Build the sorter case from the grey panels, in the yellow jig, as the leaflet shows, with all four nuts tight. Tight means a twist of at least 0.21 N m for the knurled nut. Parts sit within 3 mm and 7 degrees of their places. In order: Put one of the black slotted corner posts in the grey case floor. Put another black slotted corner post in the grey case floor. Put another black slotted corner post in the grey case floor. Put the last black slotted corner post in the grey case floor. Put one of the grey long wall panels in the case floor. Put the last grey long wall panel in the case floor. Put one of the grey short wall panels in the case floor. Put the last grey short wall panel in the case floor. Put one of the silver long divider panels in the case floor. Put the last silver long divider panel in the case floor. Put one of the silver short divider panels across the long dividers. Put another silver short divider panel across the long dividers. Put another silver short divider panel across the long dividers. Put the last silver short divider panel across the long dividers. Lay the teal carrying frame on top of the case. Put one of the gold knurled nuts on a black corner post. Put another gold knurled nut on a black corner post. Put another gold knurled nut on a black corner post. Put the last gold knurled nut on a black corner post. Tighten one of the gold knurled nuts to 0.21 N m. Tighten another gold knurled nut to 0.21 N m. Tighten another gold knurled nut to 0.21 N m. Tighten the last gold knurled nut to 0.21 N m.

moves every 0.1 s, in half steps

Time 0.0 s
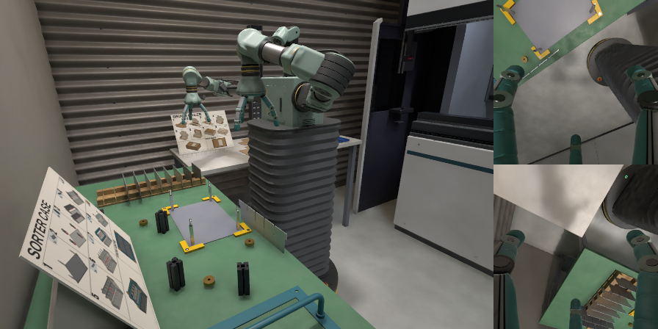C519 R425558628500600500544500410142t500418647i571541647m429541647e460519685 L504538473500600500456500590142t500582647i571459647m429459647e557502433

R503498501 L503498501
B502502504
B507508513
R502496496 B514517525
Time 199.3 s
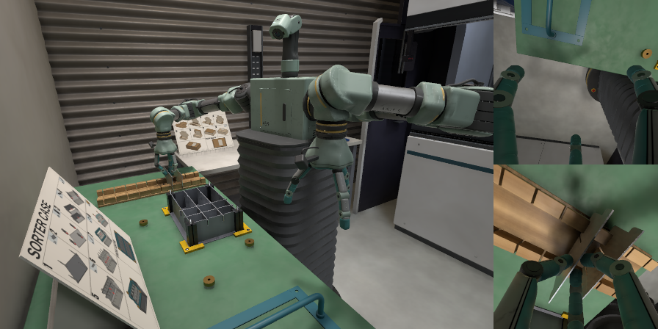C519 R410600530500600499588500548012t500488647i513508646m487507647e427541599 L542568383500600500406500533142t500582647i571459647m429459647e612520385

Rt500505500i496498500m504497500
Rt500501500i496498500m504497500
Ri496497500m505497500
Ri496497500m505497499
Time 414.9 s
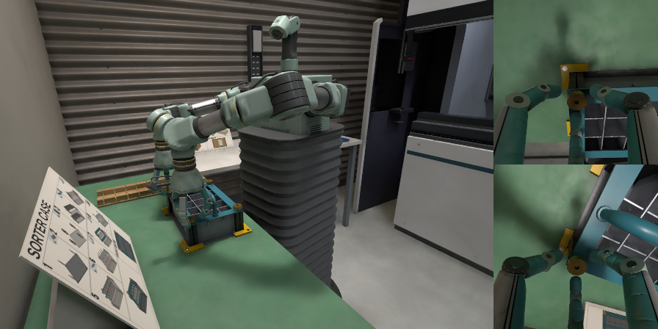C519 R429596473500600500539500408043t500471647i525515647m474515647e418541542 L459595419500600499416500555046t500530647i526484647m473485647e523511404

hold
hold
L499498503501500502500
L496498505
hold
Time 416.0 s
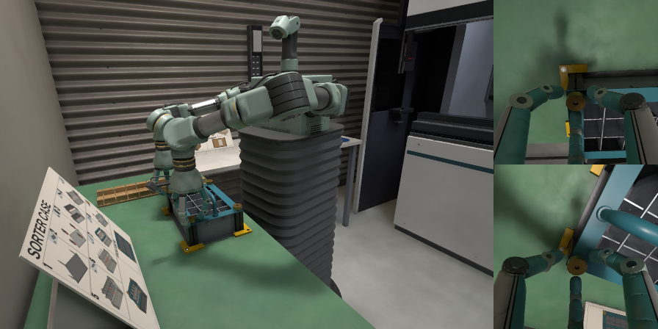C519 R429596473500600500539500408043t500471647i525515647m474515647e418541542 L458595419499600500416500555034t500524647i522488647m478487647e523512404

Lt500494498i492504497m508504497
Lt500488494i484509491m516509491
Lt500488494i484509491m517510491
Lt500488494i484509491m517510491
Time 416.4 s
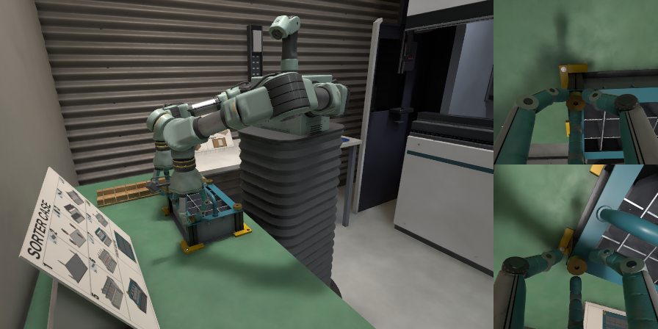C519 R429596473500600500539500408043t500471647i525514647m474515647e418541542 L458596419500600500416500555021t500518645i516491645m483490646e523512404

Lt500488494i484509491m517510491
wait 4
L501494502
hold
hold
L501494502500506500500
L501494502500516500500
L501494502500526500500t500486493i481510489m520513488
L501494502500530500500t500484492i479512487m522514486
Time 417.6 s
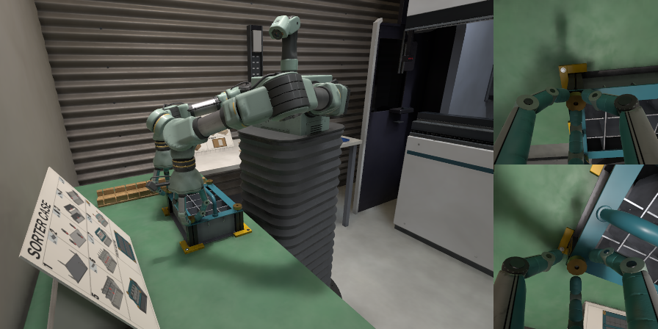C519 R429596473500600500539500408043t500471647i525514647m474515647e418541542 L458596419500600500420500560021t500518645i515491645m482491646e523512404

L503494501500532500500t500482490i477513485m525514484
L502494503500534500500i478513486m526513484
L504494502500534500500i479513486
L504494502500534500500i480513487m528511484
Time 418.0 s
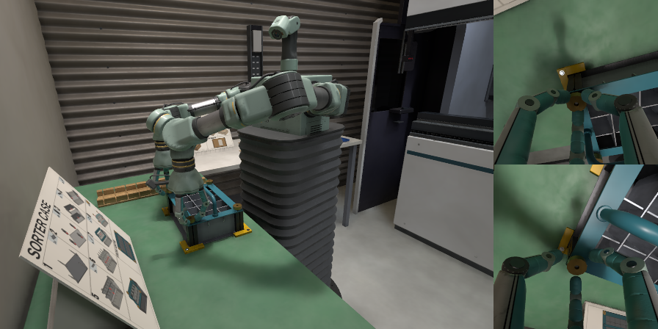C519 R429596473500600500539500408043t500471647i526514647m474515647e418541542 L458596419500600500433500574020t500517645i513490645m480493646e523511404

L504494502500534500500
L504494502500534500500i482515487m529509483
L506494503500530500500
L506494503500524500500i484516487m530507483
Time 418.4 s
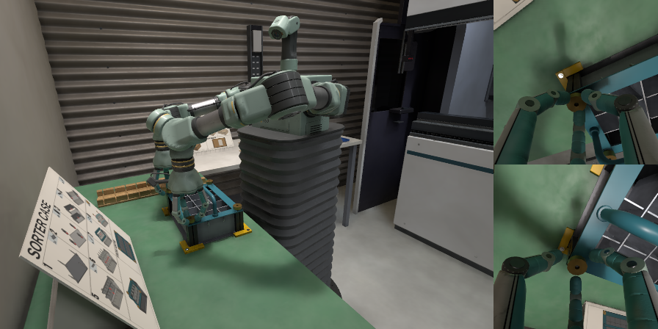C519 R428596473500600500539500408043t500471647i526515647m474515647e418541542 L457596419500600500447500585020t500517645i512490645m479495646e522511404

L506494503500518500500
L504496502500498500500i484517487m531505483
hold
Lt499482491i484518487m532505482
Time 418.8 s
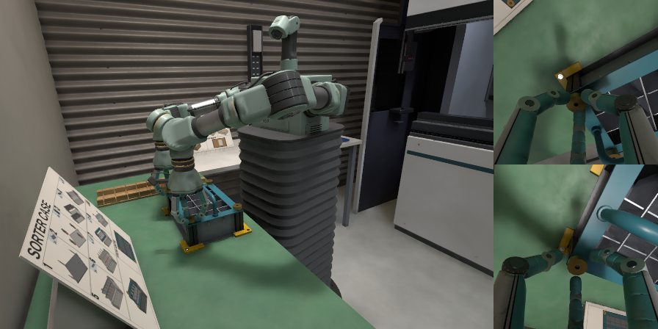C519 R428596473500600500539500408043t500471647i526515647m474515647e418541542 L457596419500600500450500586020t500517645i512490645m479494646e522511404

hold
Lt499483491i484518487m532504483
L504496500500502500500
L504496500500510500500
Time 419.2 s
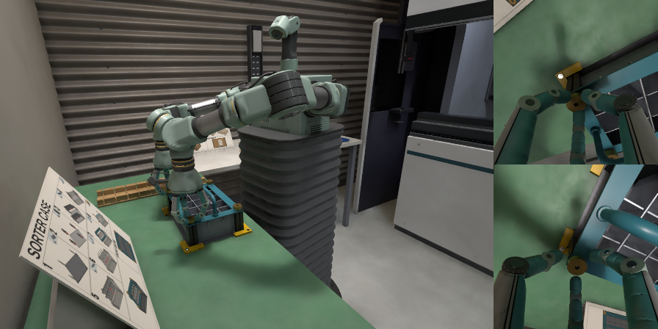C519 R429596473500600500539500408043t500471647i525515647m474515647e418541542 L457596419500600500449500586020t500517645i513492645m480494646e522511404

L504496500500518500500t499483490m533504482
L505496501500524500500t499483490i484516487m533503482
L507496500500524500500t499483490
L507496500500522500500t499483491i484517487m533502482
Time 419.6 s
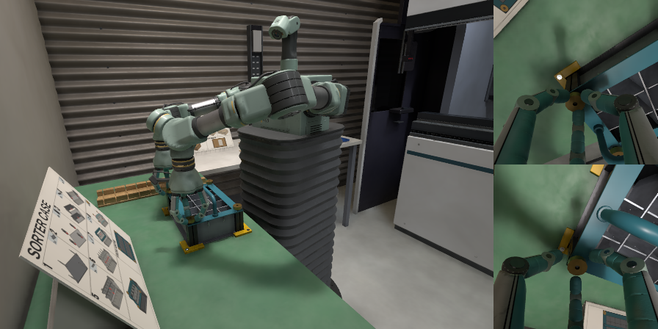C519 R429596473500600500539500408043t500471647i525515647m474515647e418541542 L458596420500600501459499591020t500516645i515490645m482494645e522511404

L506496499498518501500t499483491i482518486
L502496496498514501500i476514484m525511484
L501498497500510500500i474513484m523512486
L501498497500510500500
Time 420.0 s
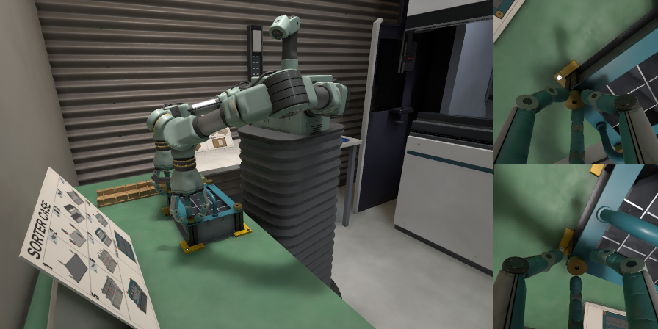C519 R429596473500600500539500408043t500471647i526515647m474515647e418541542 L458595420500600500466499594020t500516645i516490645m483494645e523511404

L501498497500508500500i476514484
hold
hold
Li477515485m525509485
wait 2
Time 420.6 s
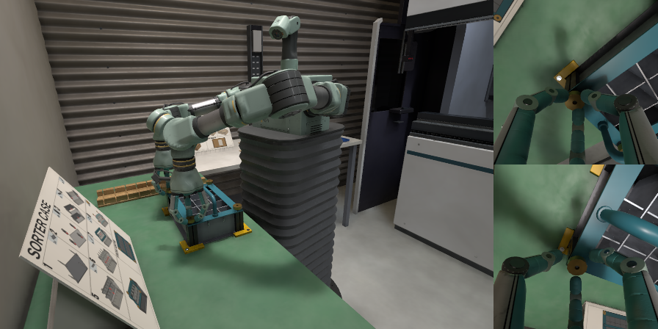C519 R429596473500600500539500408043t500471647i526515647m474515647e418541542 L458595420500600501469499595020t500516645i516490645m482494645e522511404

L503498498500506500500i477516485m526508485
L503496498500516500500
L502498496500526500500
L502498496498532501500
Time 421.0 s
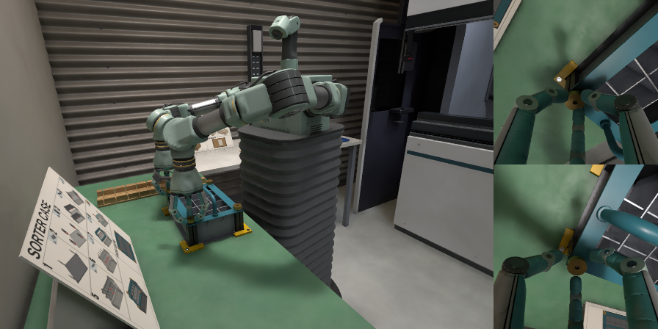C519 R429596473500600500539500408043t500471647i526515647m474515647e418541542 L458595420500600501477499597020t500516645i515489645m482495645e522510404

L502498496498534501500i478517485m527506485
L503498498498534501500
L502498496500530500500i480519485m528503485
L502498496500524500500
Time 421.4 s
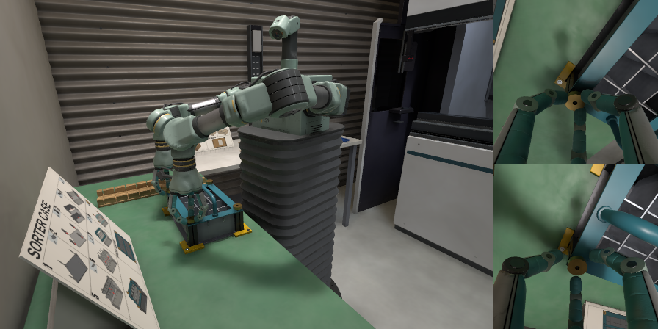C519 R429596473500600500539500408043t500471647i526515647m474515647e418541542 L458596420500600501495499600020t500516645i514487645m481497645e522510404

L502498496500518500500i482522485m529501485
L503498501500496500500
L503498501500492500500i483523485m530499485
hold
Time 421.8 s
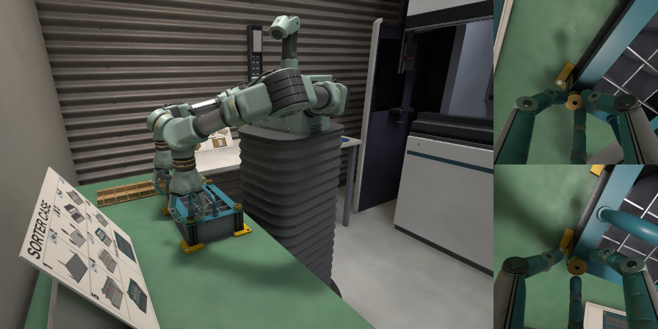C519 R429596473500600500539500408043t500471647i526514647m474515647e418541542 L458596420500600501494499600020t500516645i514487645m482497645e522510404

Li483524484m530499485
hold
Lt500488494i486518490m521503490
Lt500496498i496505498m506500498
Lt500501500i500499500m499499500
Lt500502500i502499500m498498500
Lt500503500i503499500m498497500
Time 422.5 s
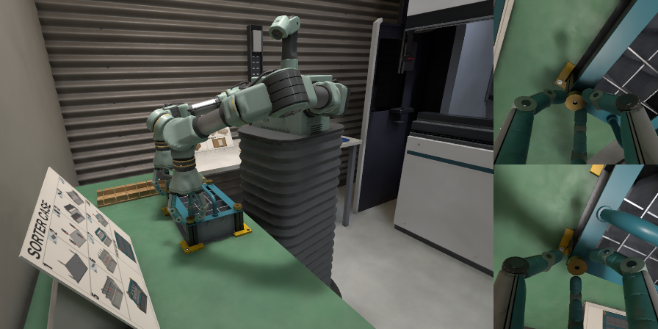C519 R429596473500600500539500408043t500471647i525514647m474515647e418541542 L458596420500600501494499600025t500519645i516486646m479497645e522510404

L503498501t500504500i504499500m497496500
Lt500509501i508498501m494492501
Li507499501m496492501
Lt500506501i506500501m497493501
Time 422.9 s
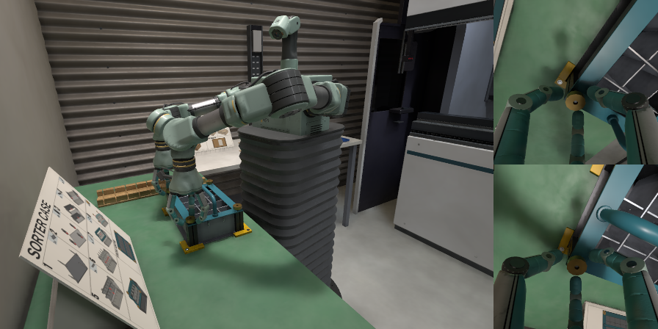C519 R429596473500600500539500408043t500471647i525515647m474515647e418541542 L458596419500600501495499600039t500527646i523485646m475489646e522510404

hold
R501494502 L501494502m500498501
R501484502 L501486502i501500500
R501468502 L501474502
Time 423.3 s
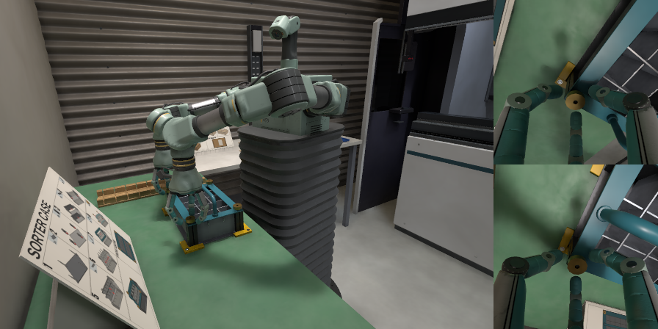C519 R428595473500600501539500408043t500471647i525515647m474515647e418540542 L458595419500600501495499600042t500529646i525485647m474486647e522510404

R504446502 L503454501
R504424507 L505434501
R508402518 L513412502
R510388533 L526396505
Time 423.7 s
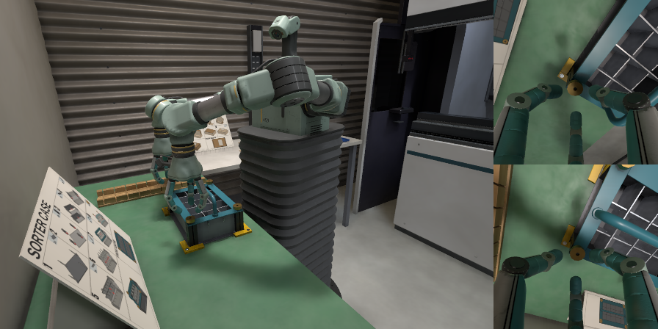C519 R429583474500600500539500408043t500471647i525515647m474515647e416534542 L459584419500600501495499600042t500529646i525485647m475486647e524504404

R517390562 L549398508
R520404586 L572410511
R525422601 L591428516
R528438604 L603440518
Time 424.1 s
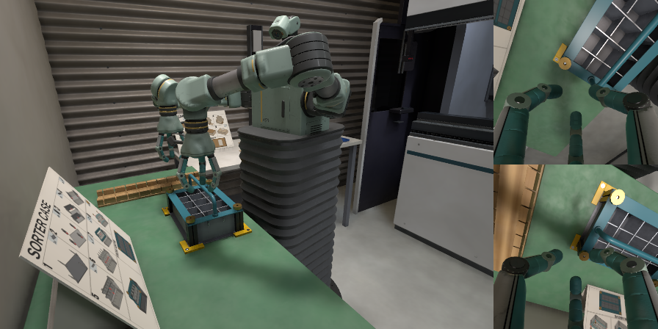C519 R432568487500600500539500408043t500471647i525515647m474515647e414524551 L470570421499600501495499600042t500529646i525485647m475486647e534494402

R526454592 L607450521
R523466575 L602458519
R516478546 L588466516
L570474512
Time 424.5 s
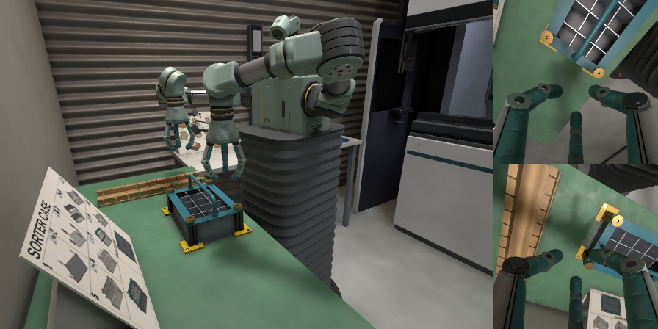C519 R435563499500600500539500408043t500471647i525515647m474515647e413521562 L486564424499600501495499600042t500529646i525485647m475486647e548488398

L543482507
R501498502 L521490504
hold
hold
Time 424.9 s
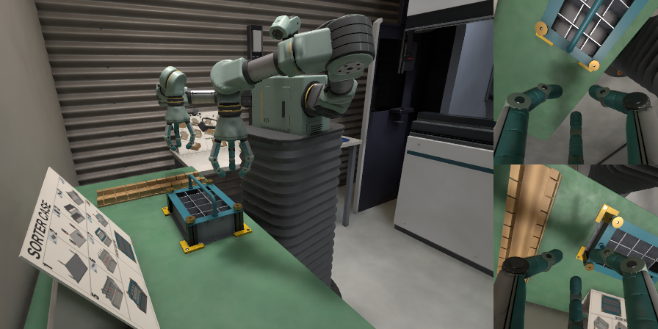C519 R435562499500600500539500408043t500471647i525515647m474515647e413521563 L489562425500600501495499600042t500529646i525485647m475486647e553487397

hold
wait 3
L503500501
hold
hold
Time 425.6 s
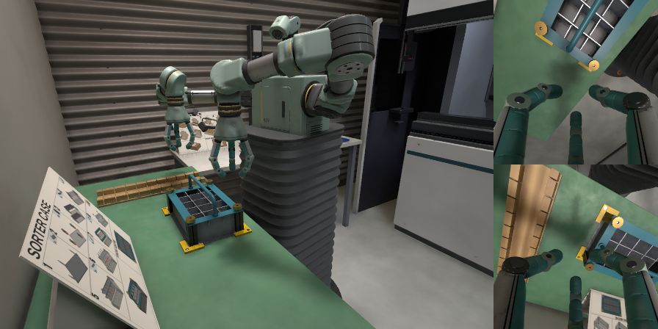C519 R435562499500600500539500408043t500471647i525515647m474515647e413521563 L489562425500600501495499600042t500529646i525485647m475486647e553487397

hold
L504498502
hold
hold
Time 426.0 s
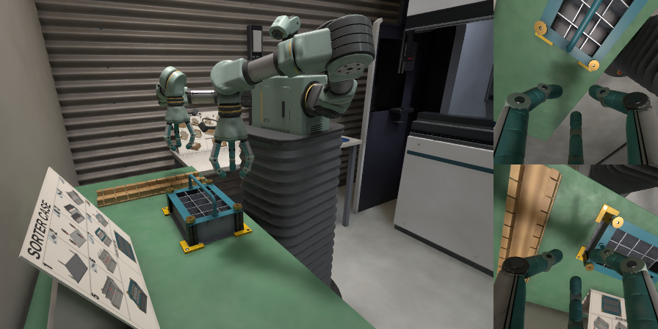C519 R435562499500600500539500408043t500471647i525515647m474515647e413521563 L490563425500600501495499600042t500529646i525485647m475486647e553487397

hold
hold
hold
hold
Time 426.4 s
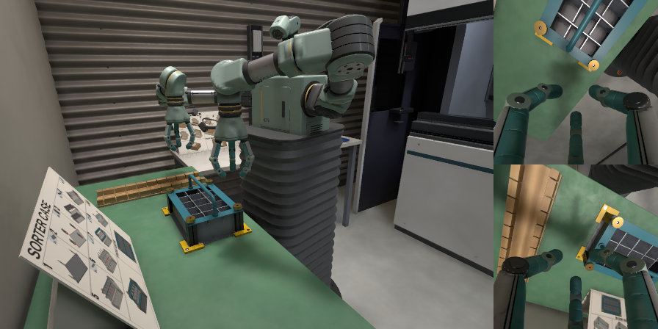C519 R435562499500600500539500408043t500471647i525515647m474515647e413521563 L490563425500600501495499600042t500529646i525485647m475486647e553487397

done
